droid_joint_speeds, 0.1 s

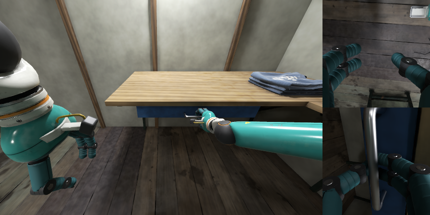R joints 49 33 -70 63 -30 -37 109, 667 -200 746, 93 3 -37, 37 0 93, 0, tips 0 -10 144, 12 3 143, -12 3 143. L joints 59 62 -67 129 -115 82 -101, 339 180 841, 9 -4 -99, -100 0 -9, 42, tips 0 30 146, 12 -29 147, -12 -29 147. Torso joints 487. Base. Head 0 30. Camera 199 0 1069, 87 0 -50, 0 -100 0

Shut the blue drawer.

[0.00, 0.00, 0.00, 0.00, 0.00, 0.00, 0.00, 0.89, 0.000, -0.085, 0.008, 0.000, 0.084, 0.015, 0.000, 0.084, 0.015, 0.00, 0.00, 0.00, 0.00, 0.00, 0.00, 0.00, 0.67, 0.000, 0.000, 0.000, 0.000, 0.000, 0.000, 0.000, 0.000, 0.000, 0.000, 0.000, 0.000, 0.00, 0.00, 0.00]
